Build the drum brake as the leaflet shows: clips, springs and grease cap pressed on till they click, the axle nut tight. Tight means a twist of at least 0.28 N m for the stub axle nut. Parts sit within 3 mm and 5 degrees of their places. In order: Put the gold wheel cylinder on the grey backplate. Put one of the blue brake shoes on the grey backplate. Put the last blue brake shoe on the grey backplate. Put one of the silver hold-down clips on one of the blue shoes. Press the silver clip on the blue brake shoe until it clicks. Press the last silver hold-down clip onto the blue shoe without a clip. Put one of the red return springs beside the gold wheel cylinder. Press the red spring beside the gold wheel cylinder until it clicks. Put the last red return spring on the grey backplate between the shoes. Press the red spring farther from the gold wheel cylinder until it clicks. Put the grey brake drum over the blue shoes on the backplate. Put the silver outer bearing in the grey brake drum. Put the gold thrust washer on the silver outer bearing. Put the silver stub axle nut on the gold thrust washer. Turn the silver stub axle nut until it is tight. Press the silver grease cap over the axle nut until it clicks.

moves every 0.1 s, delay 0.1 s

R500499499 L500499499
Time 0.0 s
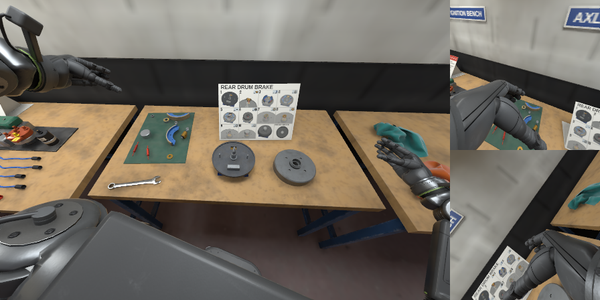C552 R620587322428494569568514572081t513490603i518589604m503589605r489590602l476588586e598611215 L431543341557567548563503422081t513510603i518411604m503411605r489410602l476412586e385517235 E520551

Rm500499500
Ri498500500m500484499r500491501l500498501
Ri496500500m500463488r500464495l502480506
Ri496500500m501454468r502447473l505455497
Ri497500500m502466463r502458456l506449473
Rr502481463l503469461
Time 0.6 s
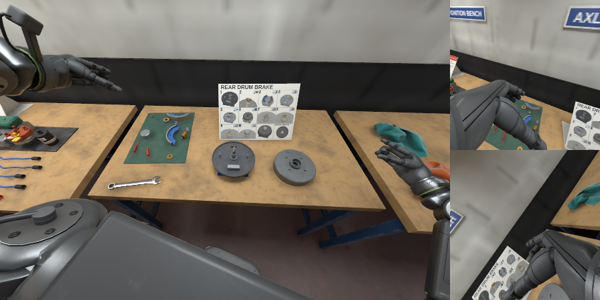C552 R620587322428495569568514572064t513490603i514589604m504544583r490542586l480552589e598611215 L431543341557567548563503422081t513510603i518411604m503411605r489410602l476412586e385517235 E520551

Rl501491472
Rm500499495l500500487
Rm500500496r500501496l501500495
R494501501501496496500t500506501i500495501r500501497
R485504505501489489500t500511501i500489501
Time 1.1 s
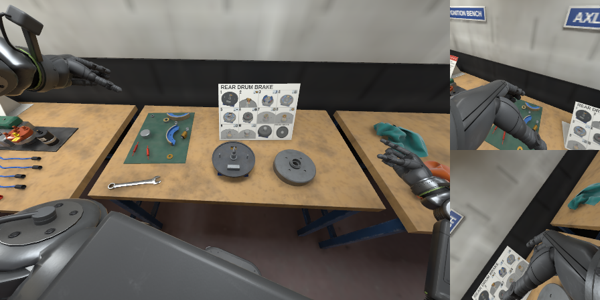C552 R620587322427495569567514573060t513490603i513588604m505536563r491533556l482532551e598611215 L431543341557567548563503422081t513510603i518411604m503411605r489410602l476412586e385517235 E520551

R475506509502481483500t500512501i500488501
R468507511502476478500t500512500i500487500 L499500499
R465508513502473476500t500512500i500487500
R464508513502472474500t500502500i500498500
R463508513502472474500t500513499i500489499m500500499r500500499l500501499
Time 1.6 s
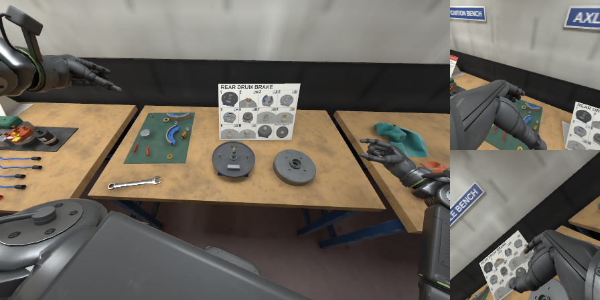C552 R609590326412514546546497589032t513508605i513568605m505537563r492534556l482532550e600609222 L431543341557567548563503422081t513510603i518411604m503411605r489410602l476412586e385517235 E520551

R462508513502472474500t500502500i500497500m501500500r501500500l500501500e515480530
R461508513502472474500t500503500i500497500m501500500r500500501e520473527
R461508513502472474500t500506499i500494499m500500499r499500500e523466526
R461509512502472474500t500501500i500501500m499500500r499500500l500499500e522463528
R461509512502472474500e519461531
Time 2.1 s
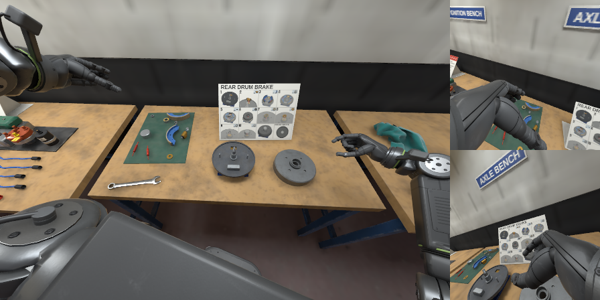C552 R592595331412546511504485599021t513515604i513561605m506537562r491534556l482533550e607600234 L431543341557567548563503422081t513510603i518411604m503411605r489410602l476412586e385517234 E520551

R461509512502472474500e514461534
R461509512503472474500i500501500e509461537
R460509512503472474500e503461540
R459509512503473473500e499460542
R461508511502475475500e494462541
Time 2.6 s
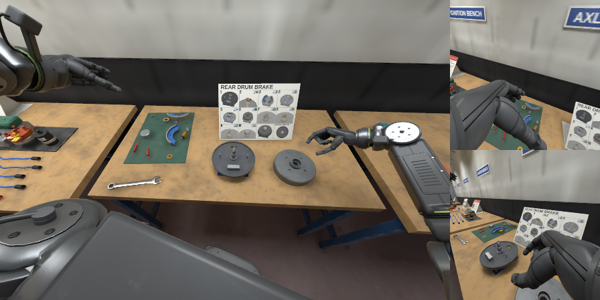C552 R577600335436575482460488591024t513514604i513565605m505536562r491534556l482532550e612585248 L431543341557567548563503422081t513510603i518411604m503411605r489410602l476412586e385517234 E520551

R466507510502477477500e491465538
R475505507502483483500e492472529
R486503503501490490500
hold
hold
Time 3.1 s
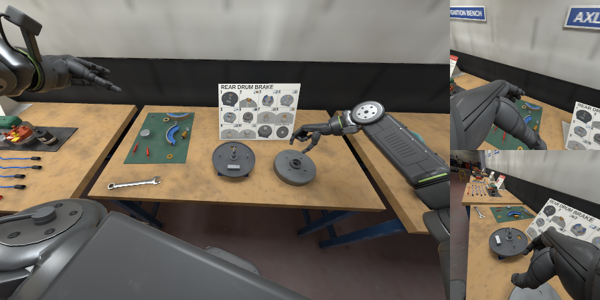C552 R567603338463588470437500577024t513514604i513565605m505536562r491534556l482532550e610572261 L431543341557567548563503422081t513510603i518411604m503411605r489410602l476412586e385517234 E520551

R500499499
hold
B501501501
B505505508
B512513521
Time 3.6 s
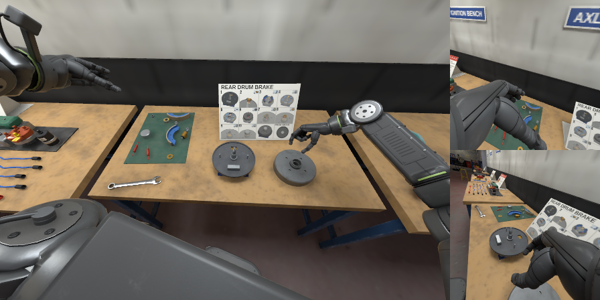C552 R566603339464588470436500577024t513514604i513565605m505536562r491534556l482532550e609571262 L431543341557567548563503422081t513510603i518411604m503411605r489410602l476412586e385517234 E520551

B521522535
B528530547
B533537557
B538543565
B541546571
